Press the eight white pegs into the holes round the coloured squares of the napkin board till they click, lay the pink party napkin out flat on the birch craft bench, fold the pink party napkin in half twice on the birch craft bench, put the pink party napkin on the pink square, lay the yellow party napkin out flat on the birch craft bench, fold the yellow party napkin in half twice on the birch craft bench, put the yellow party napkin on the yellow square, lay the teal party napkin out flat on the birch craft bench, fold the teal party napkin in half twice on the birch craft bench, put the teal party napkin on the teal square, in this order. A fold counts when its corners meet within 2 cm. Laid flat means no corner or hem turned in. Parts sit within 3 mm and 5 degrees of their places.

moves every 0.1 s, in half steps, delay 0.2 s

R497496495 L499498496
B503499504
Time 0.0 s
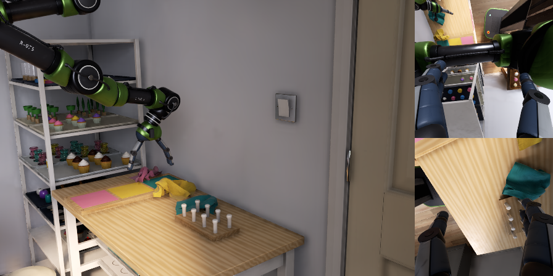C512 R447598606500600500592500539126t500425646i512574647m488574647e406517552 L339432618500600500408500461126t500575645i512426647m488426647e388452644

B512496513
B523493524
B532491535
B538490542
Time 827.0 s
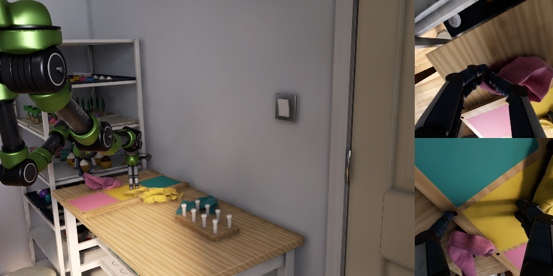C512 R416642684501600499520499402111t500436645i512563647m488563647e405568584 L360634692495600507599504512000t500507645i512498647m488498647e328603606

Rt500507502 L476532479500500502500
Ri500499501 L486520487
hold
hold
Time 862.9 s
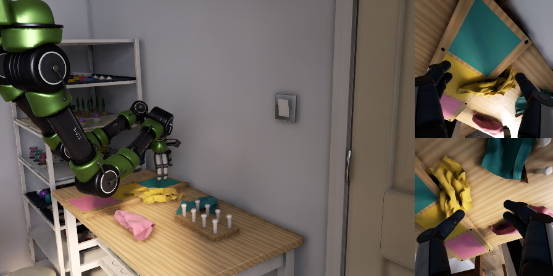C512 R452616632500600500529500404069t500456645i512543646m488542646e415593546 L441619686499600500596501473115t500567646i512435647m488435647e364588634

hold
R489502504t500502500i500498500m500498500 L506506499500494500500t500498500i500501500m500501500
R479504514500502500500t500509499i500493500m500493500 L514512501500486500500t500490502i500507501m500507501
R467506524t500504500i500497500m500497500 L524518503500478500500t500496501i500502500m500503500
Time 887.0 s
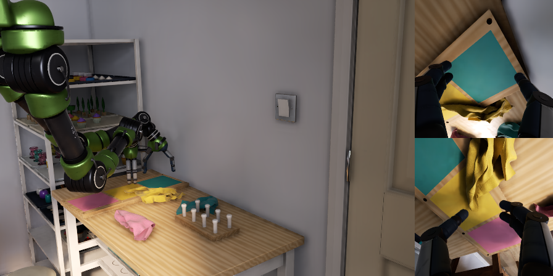C512 R419627656496600504520504402055t500463646i512536647m488536647e404592555 L442632703501600500600499499112t500565645i512436647m488436647e365585640

hold
hold
hold
R500510498
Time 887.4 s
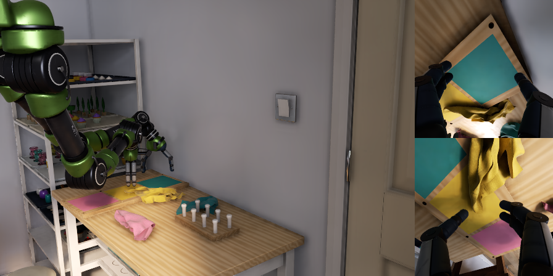C512 R419630658496600502517503401056t500463646i512536647m488536647e404591557 L440632704501600500600499497112t500565645i512436647m488436647e364585641

R498520500
R498536500
R498544502 L500498498
R498544502
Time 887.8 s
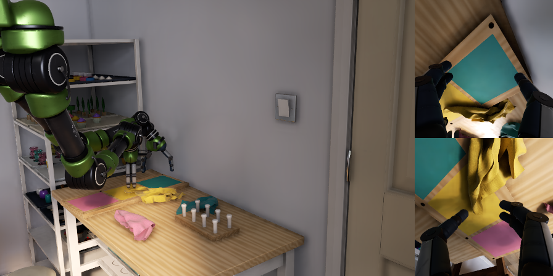C512 R418632658496600502517503401056t500463646i512536647m488536647e404591556 L440632704501600500600499497112t500565645i512436647m488436647e364585641

R498534500500500500500
R498520498
hold
R500502498
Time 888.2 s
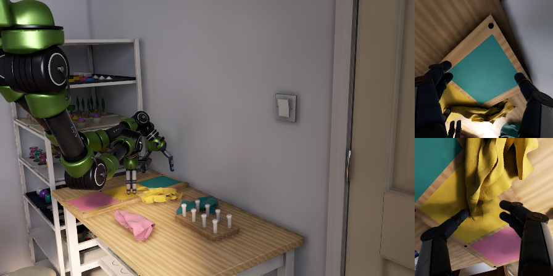C512 R418639659496600502517503401056t500463646i512536647m488536647e404591556 L441632705501600500600499497112t500565645i512436647m488436647e364585641

R500500498
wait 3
R500502498
R501504496
R499506496
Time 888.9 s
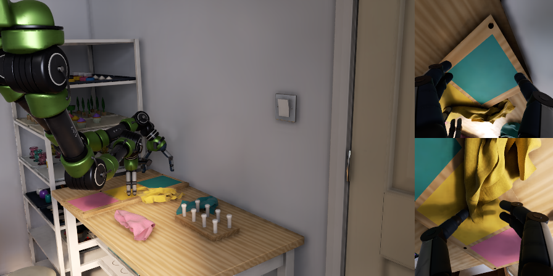C512 R418640659496600502517503401056t500463646i512536647m488536647e404591556 L441632705501600500600499497112t500565645i512436647m488436647e364585641

R499504496500500502500
R499504496
R501504496
R501506496502500500500
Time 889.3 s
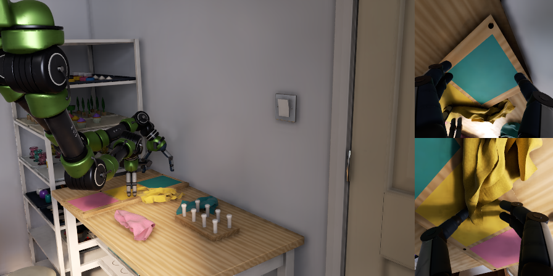C512 R418641658495600502517503401056t500463646i512536647m488536647e404592556 L441632705501600500600499497112t500565645i512436647m488436647e364585641

hold
R500498498500500500500
hold
Ri500501500
